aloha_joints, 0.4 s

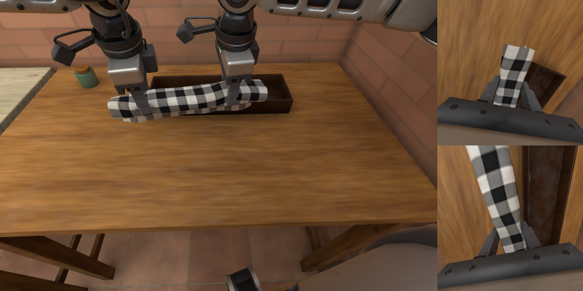R joints 98 43 -93 103 87 -87 -21, 475 -173 135, 17 -3 -98, 98 -13 18, 45. L joints 113 11 -112 84 -74 71 -30, 497 9 142, 17 -3 -98, 98 -13 18, 44. Torso joints 347. Base. Head -19 50. Camera 112 -25 415, 60 -21 -77, -32 -95 0
[1.967, 0.198, -1.959, 1.462, -1.293, 1.233, -0.524, 0.40, 1.714, 0.745, -1.623, 1.805, 1.518, -1.527, -0.374, 0.41, 0.347, 0.000, 0.000, 0.000, -0.329, 0.881]

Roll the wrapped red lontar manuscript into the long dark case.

[1.967, 0.198, -1.959, 1.458, -1.290, 1.237, -0.528, 0.31, 1.714, 0.745, -1.623, 1.806, 1.516, -1.526, -0.372, 0.32, 0.347, 0.014, 0.000, -0.037, -0.329, 0.880]
